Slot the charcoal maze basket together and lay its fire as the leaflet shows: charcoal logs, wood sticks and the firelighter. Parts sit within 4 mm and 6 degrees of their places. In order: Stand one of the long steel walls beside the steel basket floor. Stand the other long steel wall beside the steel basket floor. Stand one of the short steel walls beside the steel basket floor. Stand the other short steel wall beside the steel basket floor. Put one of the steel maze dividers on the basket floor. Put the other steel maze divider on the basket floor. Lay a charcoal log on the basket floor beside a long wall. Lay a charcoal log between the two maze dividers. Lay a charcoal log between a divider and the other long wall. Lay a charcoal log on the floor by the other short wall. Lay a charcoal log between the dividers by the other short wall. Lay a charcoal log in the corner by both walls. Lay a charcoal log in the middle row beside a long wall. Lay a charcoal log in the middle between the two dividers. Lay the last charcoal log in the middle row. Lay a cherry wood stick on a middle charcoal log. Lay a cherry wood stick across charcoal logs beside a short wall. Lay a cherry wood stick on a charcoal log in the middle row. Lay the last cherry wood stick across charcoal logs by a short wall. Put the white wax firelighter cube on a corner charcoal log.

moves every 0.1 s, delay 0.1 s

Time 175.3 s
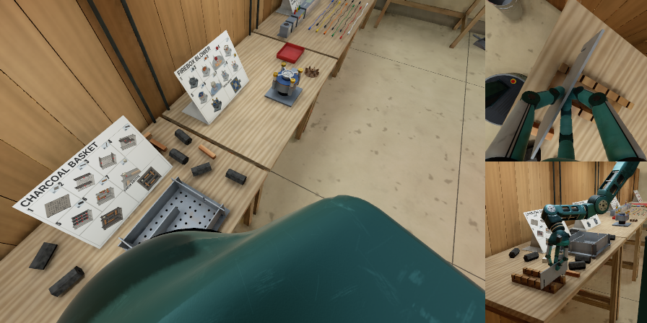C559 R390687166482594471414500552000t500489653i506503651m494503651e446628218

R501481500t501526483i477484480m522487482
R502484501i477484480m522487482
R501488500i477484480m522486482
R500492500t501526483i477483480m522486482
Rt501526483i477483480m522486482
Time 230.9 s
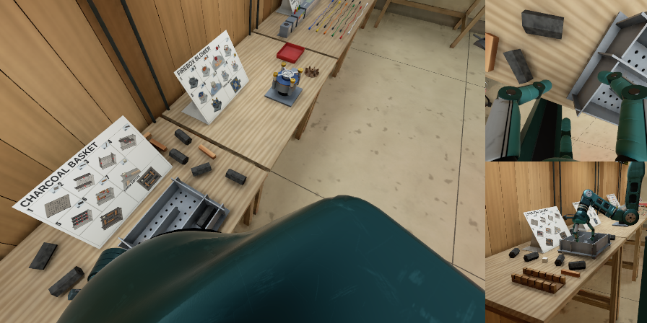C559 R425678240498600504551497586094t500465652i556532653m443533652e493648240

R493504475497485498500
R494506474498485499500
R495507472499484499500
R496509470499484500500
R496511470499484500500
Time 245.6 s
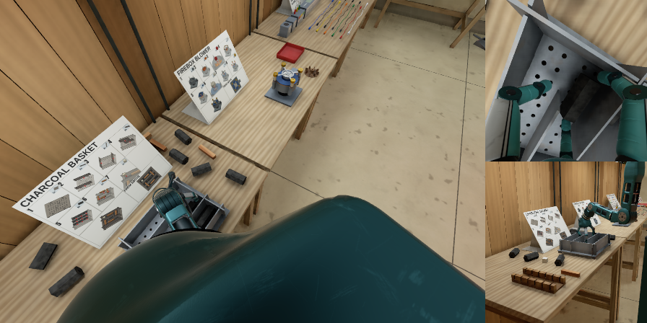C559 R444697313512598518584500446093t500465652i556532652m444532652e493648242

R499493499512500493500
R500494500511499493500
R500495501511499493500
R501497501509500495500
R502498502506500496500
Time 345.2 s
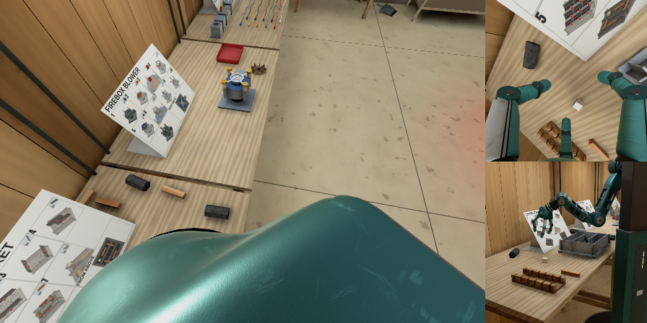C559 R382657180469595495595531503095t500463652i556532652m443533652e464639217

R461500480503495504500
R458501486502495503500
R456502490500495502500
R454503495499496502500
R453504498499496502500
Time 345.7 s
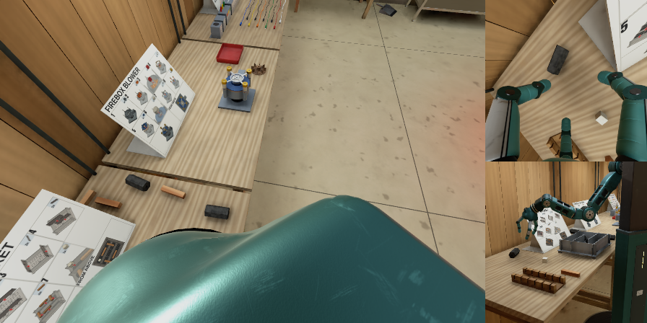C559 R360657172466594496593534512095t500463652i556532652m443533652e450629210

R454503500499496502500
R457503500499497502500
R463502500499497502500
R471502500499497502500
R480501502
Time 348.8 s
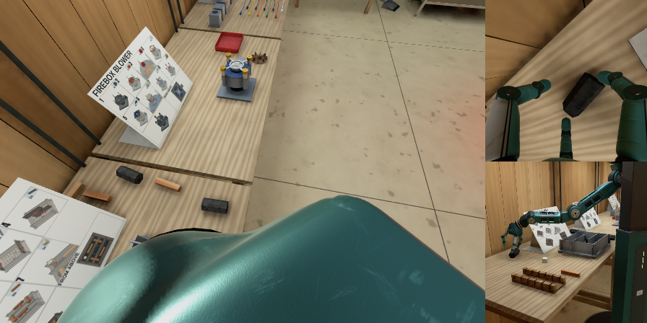C559 R336665171464593493591537519095t500463652i556532652m443533652e433611208

R500506500
R500503500
hold
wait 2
Ri491495500m510494500
hold
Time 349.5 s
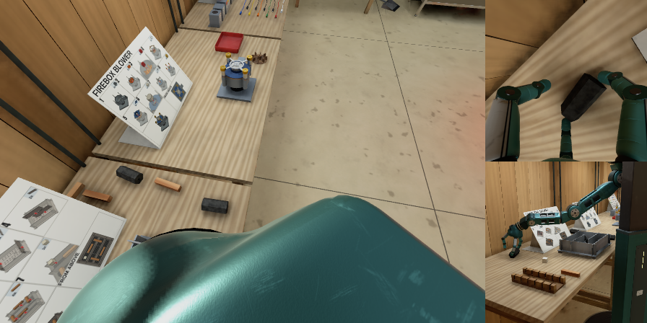C559 R337667171463593493591537519094t500463652i556532652m444533652e432611208

hold
Ri495497500m504497500
Ri492495500m507496500
Ri489494500m509495500
Ri487493500m512493499
Ri486492499m514492499
Ri486492499
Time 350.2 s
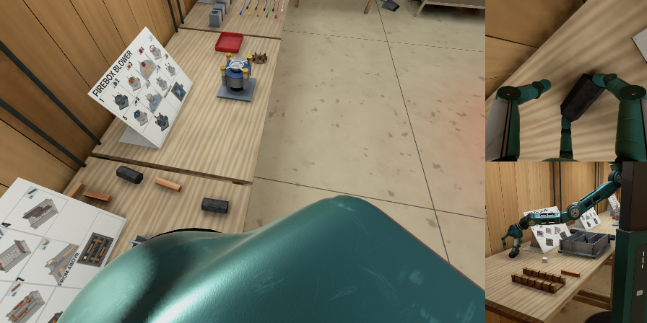C559 R337667171463593493591537519083t500463652i548528653m451528652e433611208

Rm514492499
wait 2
R500498500
R500497500
R500496500
R500495500
R500493500
R501491499
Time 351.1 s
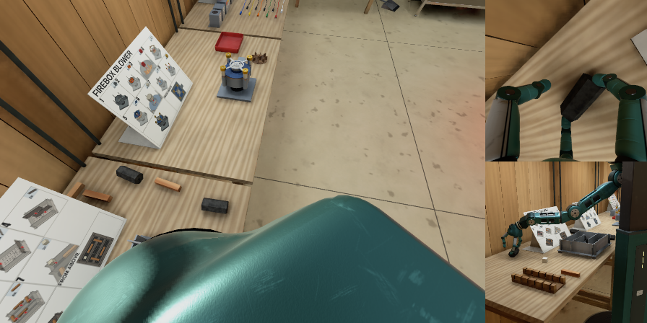C559 R336665171463593493591537519083t500463652i548528653m451528652e433611208

R502490498
R502490496
R502492497
R501493498
hold
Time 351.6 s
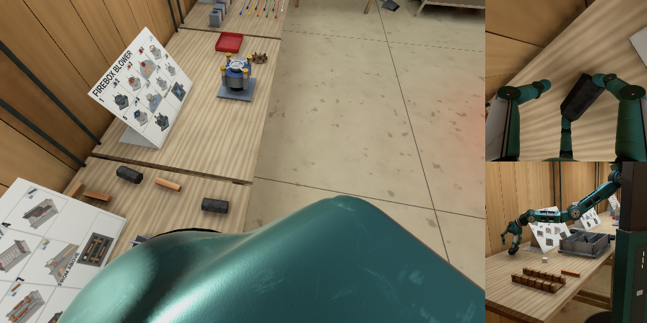C559 R337661170463593493591537519083t500463652i548528653m451528652e433612208

hold
hold
hold
R501498500
R501493500e501496500
R500486500e500488500
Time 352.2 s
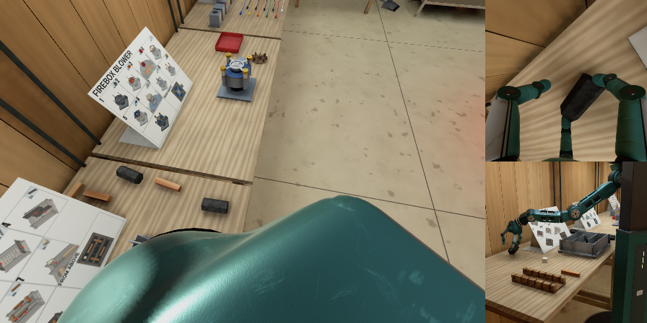C559 R337660170463593493591537519083t500463652i548528653m451528652e434612207

R500479500e500482500
R501474500e500480500
R501475500e501480500
R500479500e500480500
R500481500e500481500
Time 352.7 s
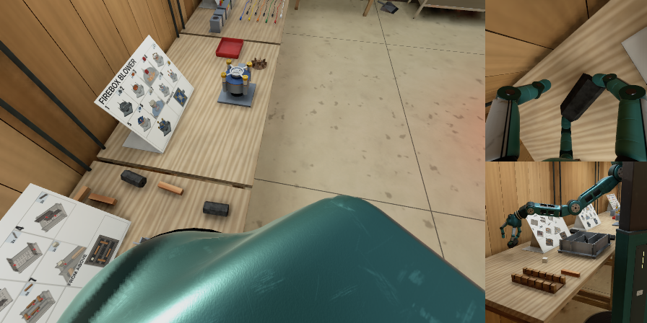C559 R337658170463593493591537519083t500463652i548528653m451528652e433612207

R500481500e500481501
R500481500e500481501
R501482500e500481501
R501480500e500481501
R500480500e500480501
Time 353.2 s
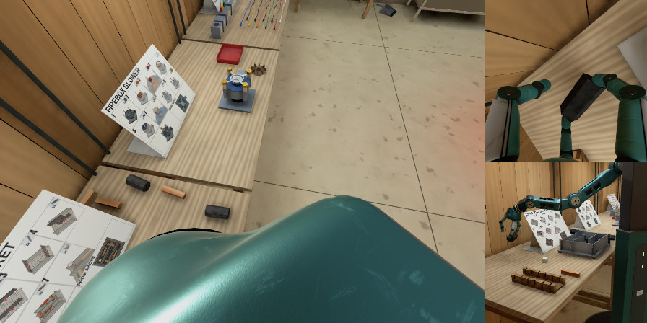C559 R337658170463593493591537519083t500463652i548528653m451528652e433612207

R500480500e500480501
R500480501e500480501
R500480501e501480501
R501480500e500480500
R501483500e500480500
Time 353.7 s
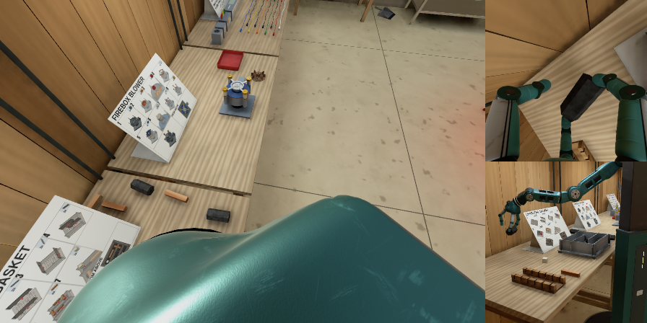C559 R337658170463593493591537519083t500463652i548528653m451528652e433612207

R500489500e500483500
hold
R500499500
hold
hold
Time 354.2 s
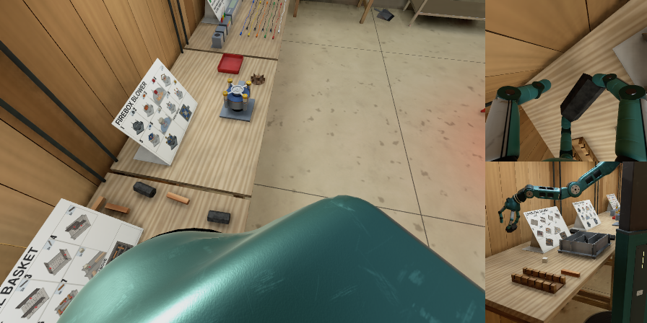C559 R337660170463593493591537519083t500463652i548528653m451528652e433612207

hold
R504499500
R509500501500501500500
R516501500500502500500
R523501500500503500500
R532502500500504500500
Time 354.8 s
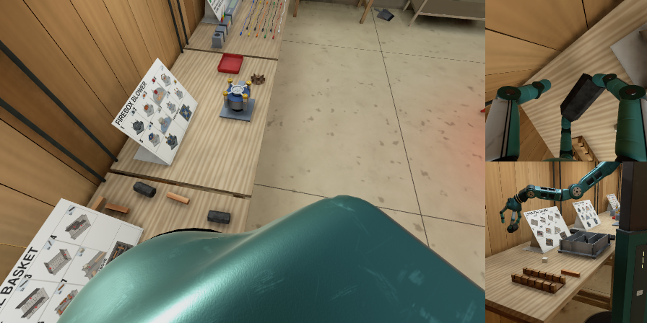C559 R342660170463593493591537517083t500463652i548528653m451528652e439618208

R539503500500505500500
R543504500500506500500
R544504500500506499500
R543504500500506499500
R543504500501506500500
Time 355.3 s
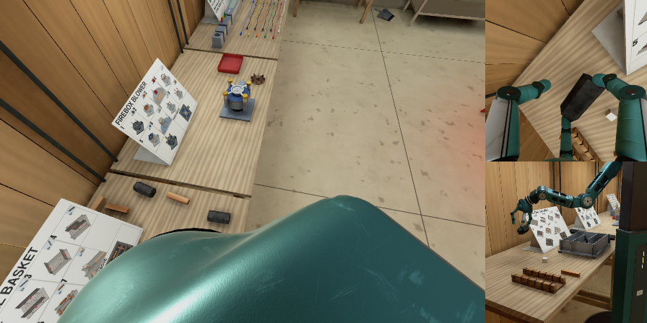C559 R362662170463593496592538508083t500463652i548528653m451528652e455632210

R543504500501506500500
R543504502501506499500
R541505507500505499500
R539505512500504499500
R537505519500504499500
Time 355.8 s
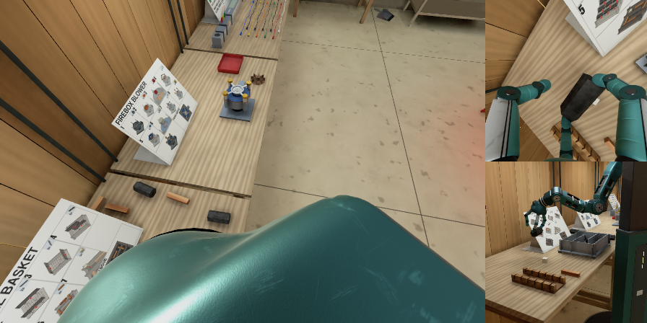C559 R384664172462593500593538499083t500463652i548528653m451528652e470640215

R535504524501503499500
R534505528501503499500
R533505529500503500500
R533505529500503500500
R533505528501503499500
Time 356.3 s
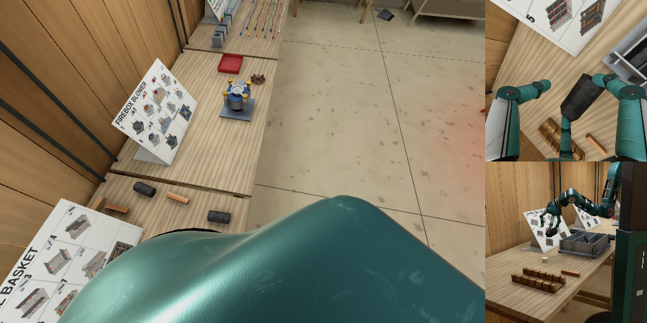C559 R403667185462593502592538494083t500463652i548528653m451528652e485646228

R532505528501503499500
R532505528
R533504529500503500500
R533504529500503500500
R533504528500503499500
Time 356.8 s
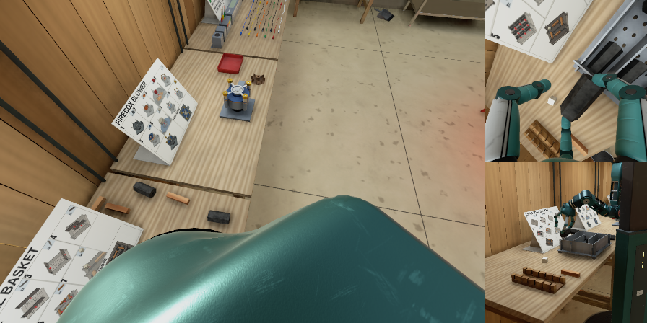C559 R420669200462593504592538490083t500463652i548528653m451528652e499648243

R533504528500503499500
R533505528501503500500
R533506529501503500500
R533505529500503499500
R534505529
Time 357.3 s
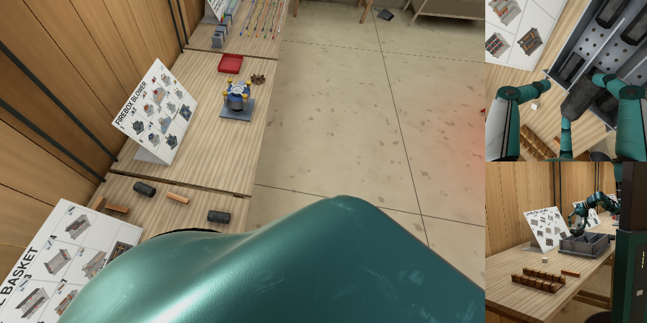C559 R437672215463593506591538485083t500463652i548528653m451528652e511643263

R534505528500502499500
R532505528501503500500
R529505526501503500500
R526506523500502499500
R520506517
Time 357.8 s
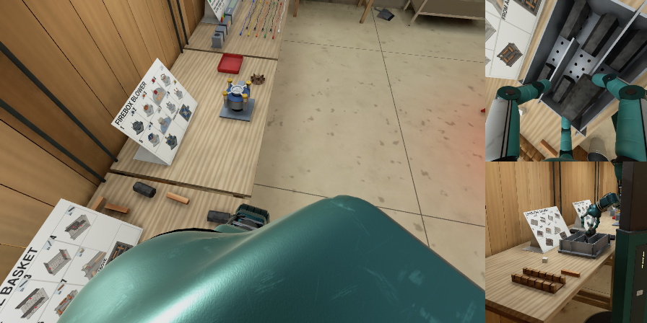C559 R454674229463592508591538481083t500463652i548528653m451528652e503633287

R515506512501501499500
R509504507
R505503504
hold
hold
